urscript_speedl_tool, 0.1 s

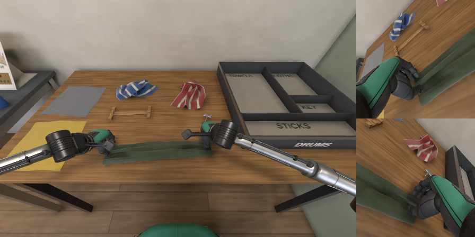R 111 503 327, 0 100 0, 0 0 100, 26, tips 15 27 124, 21 67 125, 4 68 126, -13 68 122, -28 69 109. L -272 505 292, 0 100 0, 0 0 -100, 18, tips 15 -32 123, 21 -65 125, 4 -64 125, -12 -65 122, -27 -67 110. Base. Head 0 43. Camera 536, 0 74 67, 100 0 0

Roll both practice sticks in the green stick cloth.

speedl(in_tool([-0.006, 0.016, 0.041, 0.00, 0.00, 0.00]), a=5) # right
rq_move(186) # right
set_thumb([0.000, 0.000, 0.000]) # right
set_index([0.000, 0.000, 0.000]) # right
set_middle([0.000, 0.000, 0.000]) # right
set_ring([0.000, 0.000, 0.000]) # right
set_little([0.000, 0.000, 0.000]) # right
speedl(in_tool([-0.007, -0.011, 0.036, 0.00, 0.00, 0.00]), a=5) # left
rq_move(216) # left
set_thumb([0.000, -0.042, -0.008]) # left
set_index([0.000, 0.032, -0.005]) # left
set_middle([0.000, 0.000, 0.000]) # left
set_ring([0.000, 0.000, 0.000]) # left
set_little([0.000, 0.000, 0.000]) # left
set_base([0.000, 0.000, 0.00])
set_head([0.00, 0.00])
